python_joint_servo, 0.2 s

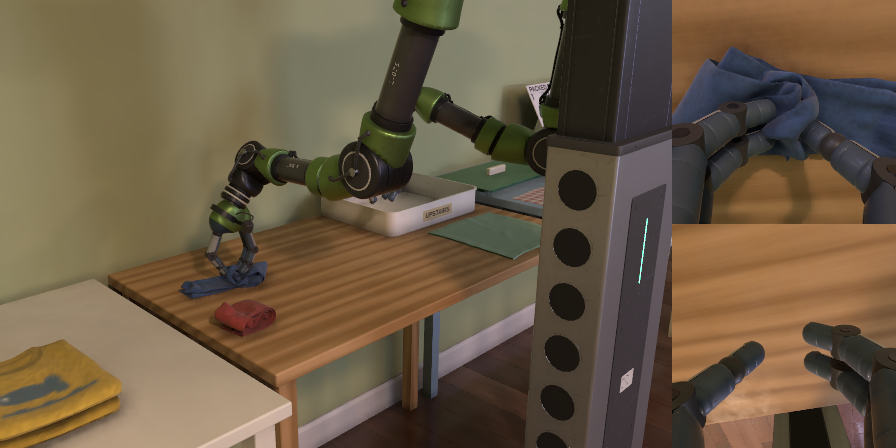R joints -20 -1 114 35 -92 125, 431 -28 162, 0 0 -100, -13 -99 0, 27, tips 0 -22 146, 12 21 146, -12 21 146. L joints 0 14 74 -40 -81 -98, 567 293 36, 0 0 -100, 19 98 0, 16, tips 0 19 144, 12 -14 145, -12 -13 146. Torso joints 699. Base. Camera -612 1091 589, 69 -65 -31, -69 -73 -1
right.servo_j([-0.347, -0.017, 1.995, 0.608, -1.603, 2.185])
right.gripper.move(0.027)
right.move_thumb(0.000, -0.022, 0.146)
right.move_index(0.012, 0.021, 0.146)
right.move_middle(-0.012, 0.021, 0.146)
left.servo_j([0.005, 0.250, 1.296, -0.691, -1.420, -1.706])
left.gripper.move(0.016)
left.move_thumb(0.000, 0.019, 0.144)
left.move_index(0.012, -0.014, 0.145)
left.move_middle(-0.012, -0.013, 0.146)
torso.move(0.699)
base.move(0.000, 0.000, 0.000)

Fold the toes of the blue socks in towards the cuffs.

left.servo_j([0.014, 0.244, 1.362, -0.685, -1.460, -1.752])
left.gripper.move(0.038)
left.move_thumb(0.000, 0.027, 0.146)
left.move_index(0.012, -0.026, 0.146)
left.move_middle(-0.012, -0.026, 0.147)
